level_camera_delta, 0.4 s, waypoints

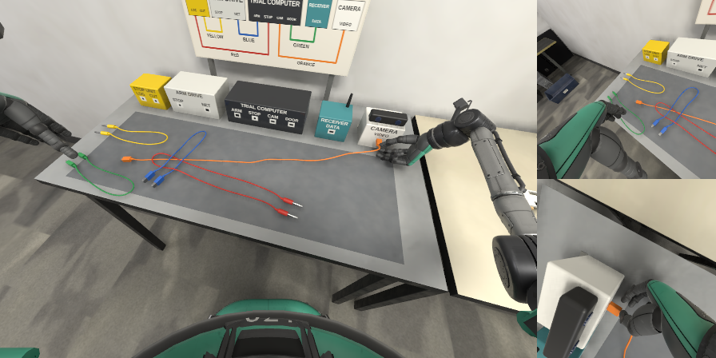R 375 476 490, -80 37 48, 39 92 -5, 18, tips 18 48 121, 25 80 128, 3 81 129, -10 40 67, -21 39 61. L -403 286 302, 33 94 4, 70 -21 -69, 96, tips 15 12 123, 21 -106 124, 4 -106 125, -13 -107 122, -28 -104 102. Base. Head 0 49. Camera 526, 0 80 60, 100 0 0

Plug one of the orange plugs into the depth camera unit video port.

R508486495501501500519t495469504i499488497m503485496r500500499l500500499 L500501503500500500500t500500500 B501500501 E500500
